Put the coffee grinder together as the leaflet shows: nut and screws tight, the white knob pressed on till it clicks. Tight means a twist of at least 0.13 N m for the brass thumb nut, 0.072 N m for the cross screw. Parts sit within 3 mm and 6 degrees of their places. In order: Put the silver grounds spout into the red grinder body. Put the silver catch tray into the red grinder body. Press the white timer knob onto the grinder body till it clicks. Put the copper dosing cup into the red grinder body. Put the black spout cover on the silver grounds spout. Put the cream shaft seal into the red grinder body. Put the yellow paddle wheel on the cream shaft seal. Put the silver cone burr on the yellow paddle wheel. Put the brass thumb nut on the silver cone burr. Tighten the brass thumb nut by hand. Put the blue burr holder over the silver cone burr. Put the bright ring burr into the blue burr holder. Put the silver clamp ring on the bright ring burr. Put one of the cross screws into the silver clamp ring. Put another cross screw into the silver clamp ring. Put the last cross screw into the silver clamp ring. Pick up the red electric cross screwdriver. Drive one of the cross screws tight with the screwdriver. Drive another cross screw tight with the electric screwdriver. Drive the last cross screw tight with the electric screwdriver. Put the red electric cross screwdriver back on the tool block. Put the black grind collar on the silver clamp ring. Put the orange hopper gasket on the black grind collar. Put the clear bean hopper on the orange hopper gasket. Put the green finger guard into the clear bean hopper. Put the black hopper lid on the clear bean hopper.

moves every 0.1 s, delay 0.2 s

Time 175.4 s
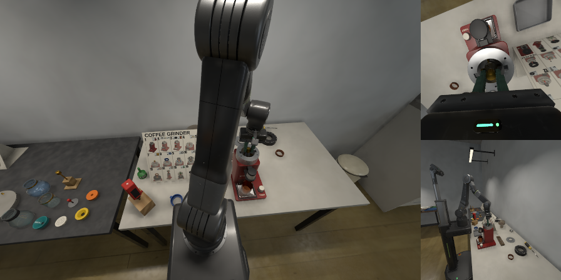C547 R548642367501600500401501511021e510512321

hold
hold
hold
hold
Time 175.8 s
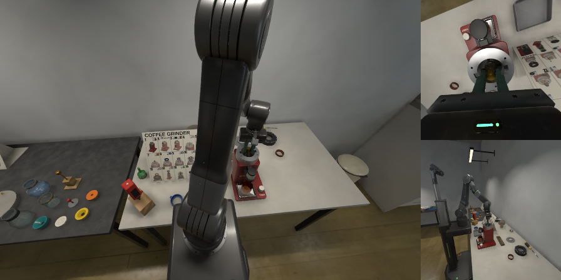C547 R548642367501600500401501511030e510512321

hold
R499500499500487500500
R499500499500466500500
R499500499500452500500
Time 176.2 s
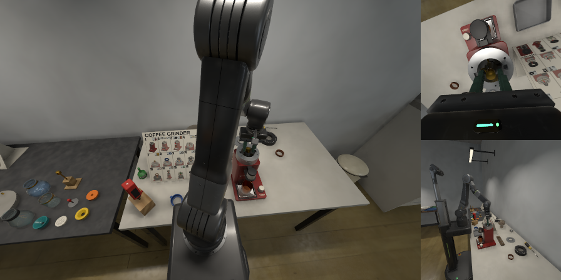C547 R548641368501600500400501509030e510512321

R500500499500448500500
R500500499500447500500
R499500499500447500500
R499500499500447500500
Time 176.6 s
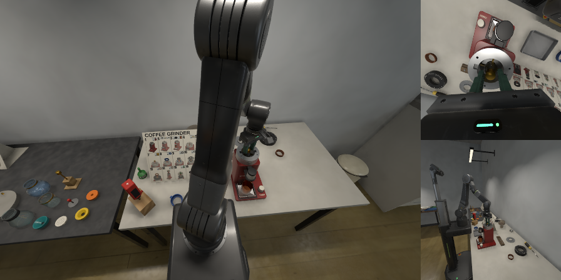C547 R548641367500600500426501433030e510512321

R499500499500447500500
R500499500500447499500
R500499500500447499500
R499499499500447500500
